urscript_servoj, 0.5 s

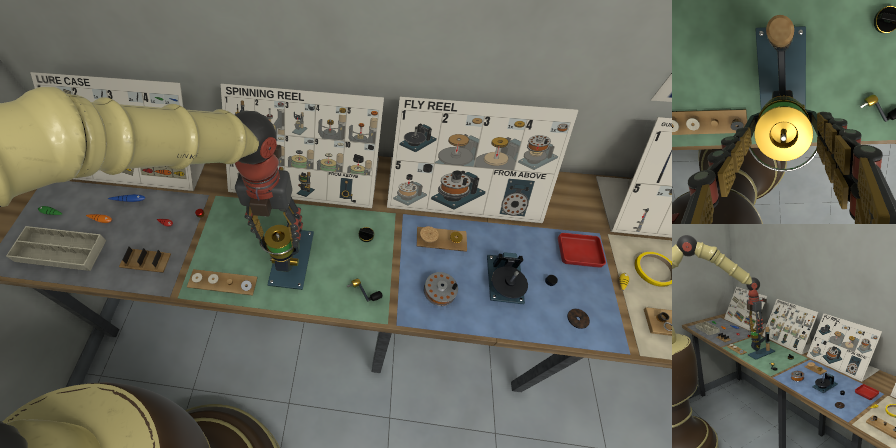R joints 46 8 35 87 -1 51 151, 418 -404 199, -1 -1 -100, -28 -96 1, 68. Torso joints 160. Base. Camera -58 -470 932, 54 -7 -84, -17 -99 -2
servoj([0.8024, 0.1311, 0.6046, 1.5202, -0.0140, 0.8847, 2.6363])
rq_move(124)
set_torso([0.160])
set_base([0.000, 0.000, 0.0000])

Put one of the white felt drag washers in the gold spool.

servoj([0.7489, 0.0904, 0.6036, 1.5474, -0.1086, 0.8875, 2.7034])
rq_move(170)
set_base([0.000, 0.000, -0.0001])
